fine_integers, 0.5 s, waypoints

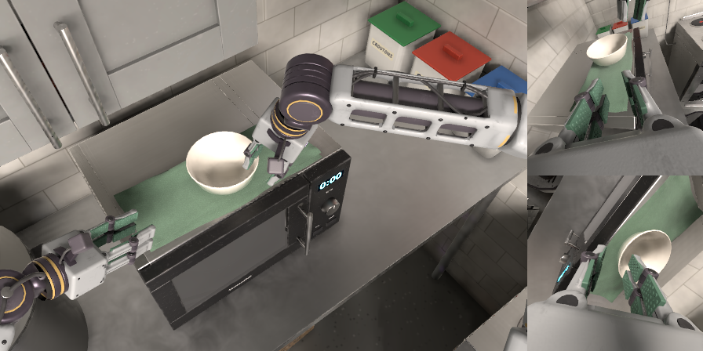R 587 -171 403, 30 13 -95, 86 40 33, 40. L 614 85 376, 23 -87 -43, -97 -24 -4, 34. Camera 158 106 1081, 49 -31 -81, -57 -82 -3
58689,-17063,40344,15729,24708,4057,4004,61426,8515,37597,17426,-13949,11296,3385

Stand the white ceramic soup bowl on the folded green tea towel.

52315,-19547,43294,15746,24731,4016,4004,54610,10006,40548,17419,-13981,11248,3385
